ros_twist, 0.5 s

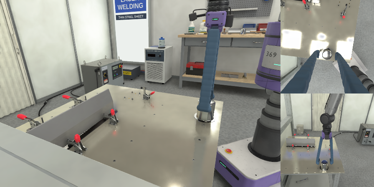R 638 126 79, -1 0 -100, -70 -71 1, 99. Camera 1064 626 354, -28 -89 -37, -95 31 -3

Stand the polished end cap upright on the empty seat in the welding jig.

twist: {linear: {x: 0.000, y: 0.002, z: -0.050}, angular: {x: 0.01, y: 0.00, z: 0.00}}
gripper: {position: 0.095}
